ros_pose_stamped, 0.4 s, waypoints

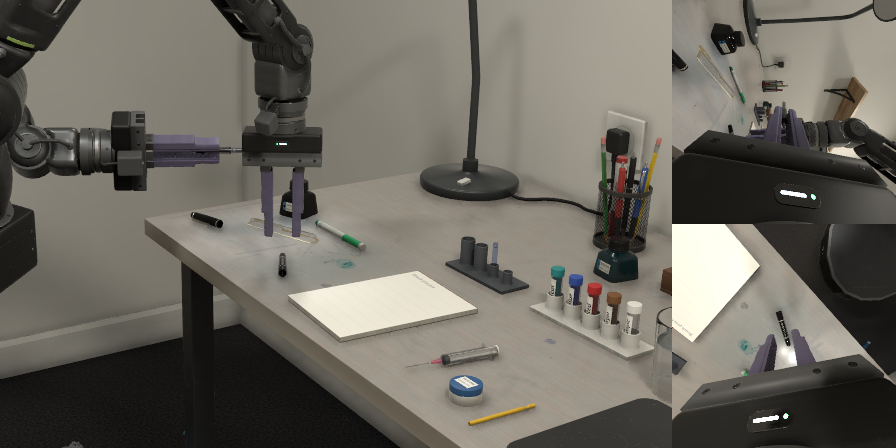R 314 -520 803, -2 -1 -100, -21 98 -1, 28. L 373 -393 890, 35 -94 0, -24 -9 97, 10. Camera -1156 -909 1348, 92 19 -33, 22 -98 3
right_pose: {position: {x: 0.3135, y: -0.5198, z: 0.8030}, orientation: {x: 0.103, y: -0.995, z: 0.006, w: 0.009}}
right_gripper: {position: 0.0280}
left_pose: {position: {x: 0.3732, y: -0.3930, z: 0.8904}, orientation: {x: 0.708, y: 0.034, z: 0.213, w: 0.673}}
left_gripper: {position: 0.0101}

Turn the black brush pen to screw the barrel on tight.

right_pose: {position: {x: 0.3079, y: -0.5203, z: 0.7977}, orientation: {x: 0.133, y: -0.991, z: 0.005, w: 0.011}}
left_pose: {position: {x: 0.3733, y: -0.3929, z: 0.8904}, orientation: {x: 0.708, y: 0.034, z: 0.213, w: 0.673}}
left_gripper: {position: 0.0068}
